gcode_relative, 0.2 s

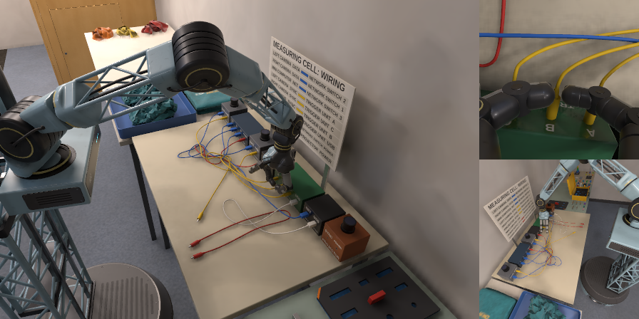R 767 35 44, -8 -3 -100, -32 95 0, 6, tips 0 -17 158, 30 117 163, 0 13 159, -30 119 162. Base. Camera 413 -843 909, 19 76 -62, 97 -23 1

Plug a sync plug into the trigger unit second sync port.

G91 G1 X-1.6 Y-0.6 Z6.7 A0.1 B-0.1 C-0.6 S12.3
M100 (index) 0.0 4.3 -3.9
M100 (ring) 0.0 0.8 -0.5
